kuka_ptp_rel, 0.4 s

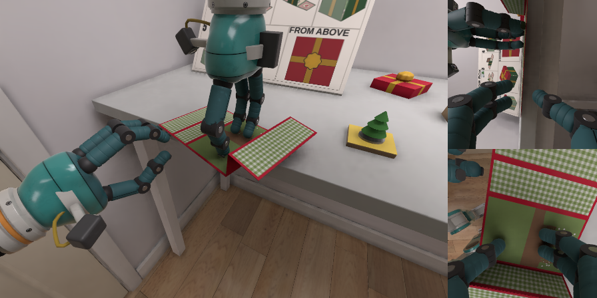R joints 119 31 -103 100 97 -62 113, 417 30 17, 0 0 -100, 93 -37 0, 40, tips 0 -30 145, 12 28 146, -12 27 146. L joints 6 52 -38 122 -105 -22 134, 395 139 1, 81 -58 0, 0 0 -100, 24, tips 0 21 145, 12 -20 146, -12 -20 146. Torso joints 426. Base. Head 8 38. Camera 187 12 172, 78 11 -62, 14 -99 0

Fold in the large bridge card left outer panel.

R: GRIP(43.6)
R: SET_middle({middle_x 0.0, middle_y 1.2, middle_z 0.1})
L: PTP_REL {A1 3.36, A2 0.01, A3 -1.74, A4 -1.18, A5 -1.10, A6 1.41, A7 2.14}
L: GRIP(24.0)
